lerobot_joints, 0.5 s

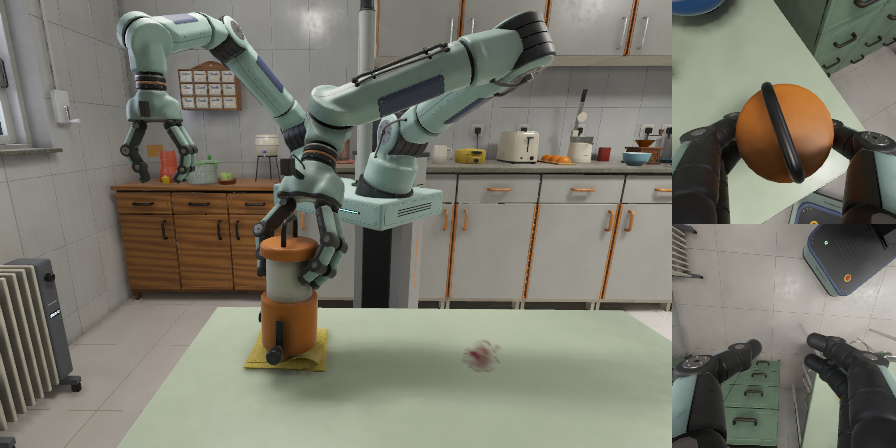R joints -18 46 11 74 -51 85 -123, 643 -13 255, -1 1 -100, -71 70 1, 58, tips 0 -41 176, 15 39 178, -15 40 178. L joints -111 -48 -108 120 -126 68 147, 614 421 138, 49 17 -86, 33 -94 0, 62, tips 0 45 176, 15 -37 177, -15 -41 178. Torso joints 481. Camera 928 851 345, -67 -70 -25, -72 69 0
{"right_j1.pos": -18.3, "right_j2.pos": 46.1, "right_j3.pos": 10.6, "right_j4.pos": 74.0, "right_j5.pos": -51.2, "right_j6.pos": 85.4, "right_j7.pos": -123.2, "right_grip.pos": 38, "right_thumb_x.pos": 0.0, "right_thumb_y.pos": -40.9, "right_thumb_z.pos": 176.4, "right_index_x.pos": 15.2, "right_index_y.pos": 39.2, "right_index_z.pos": 178.2, "right_middle_x.pos": -15.2, "right_middle_y.pos": 39.6, "right_middle_z.pos": 177.9, "left_j1.pos": -111.0, "left_j2.pos": -47.9, "left_j3.pos": -108.4, "left_j4.pos": 120.4, "left_j5.pos": -125.6, "left_j6.pos": 68.3, "left_j7.pos": 147.3, "left_grip.pos": 40, "left_thumb_x.pos": 0.0, "left_thumb_y.pos": 45.2, "left_thumb_z.pos": 176.2, "left_index_x.pos": 15.2, "left_index_y.pos": -37.0, "left_index_z.pos": 177.5, "left_middle_x.pos": -15.2, "left_middle_y.pos": -40.8, "left_middle_z.pos": 177.7, "t1.pos": 480.9}

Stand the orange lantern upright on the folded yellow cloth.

{"right_j1.pos": -18.3, "right_j2.pos": 46.1, "right_j3.pos": 10.6, "right_j4.pos": 74.0, "right_j5.pos": -51.2, "right_j6.pos": 85.4, "right_j7.pos": -123.2, "right_grip.pos": 38, "right_thumb_x.pos": 0.0, "right_thumb_y.pos": -40.6, "right_thumb_z.pos": 176.5, "right_index_x.pos": 15.2, "right_index_y.pos": 39.3, "right_index_z.pos": 178.1, "right_middle_x.pos": -15.2, "right_middle_y.pos": 38.8, "right_middle_z.pos": 178.2, "left_j1.pos": -111.2, "left_j2.pos": -48.6, "left_j3.pos": -109.0, "left_j4.pos": 120.5, "left_j5.pos": -126.6, "left_j6.pos": 68.2, "left_j7.pos": 147.9, "left_grip.pos": 38, "left_thumb_x.pos": 0.0, "left_thumb_y.pos": 45.7, "left_thumb_z.pos": 176.7, "left_index_x.pos": 15.2, "left_index_y.pos": -37.1, "left_index_z.pos": 177.5, "left_middle_x.pos": -15.2, "left_middle_y.pos": -40.9, "left_middle_z.pos": 177.7, "t1.pos": 480.9}
